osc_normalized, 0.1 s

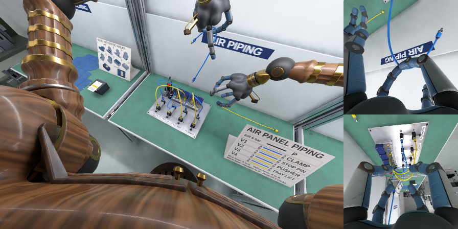R 595 -133 344, 14 52 -84, -45 79 42, 70, tips 0 -45 179, 45 0 179, 0 45 179, -44 0 179. L 748 -31 592, 49 -40 -77, 12 91 -39, 0, tips 0 7 164, 116 0 177, -1 -9 164, -129 0 171. Base. Camera 102 15 872, 49 13 -86, 25 -97 0

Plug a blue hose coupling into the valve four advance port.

[0.116, 0.016, -0.001, 0.000, 0.000, 0.000, 0.29, 0.000, 0.000, 0.000, 0.000, 0.000, 0.000, 0.000, 0.000, 0.000, 0.000, 0.000, 0.000, 0.028, 0.006, -0.014, 0.000, 0.000, 0.000, 1.00, 0.000, 0.000, 0.000, 0.000, 0.000, 0.000, 0.000, 0.000, 0.000, 0.000, 0.000, 0.000, 0.000, 0.000, 0.000]
